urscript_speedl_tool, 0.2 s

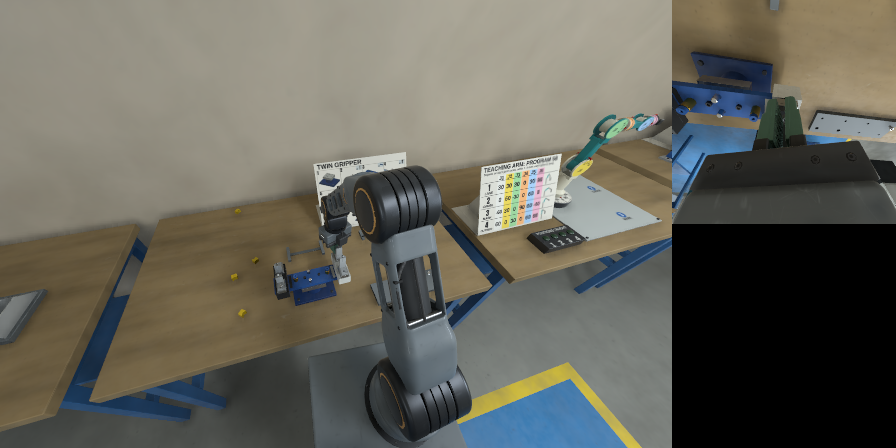R -3 617 486, 0 100 -1, 82 1 57, 8. Base. Head -10 46. Camera 763, 0 72 69, 100 0 0

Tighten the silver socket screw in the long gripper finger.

speedl(in_tool([-0.002, 0.012, 0.000, 0.00, 0.01, 1.08]), a=5)
rq_move(255)
set_base([0.000, 0.000, 0.00])
set_head([0.00, 0.00])
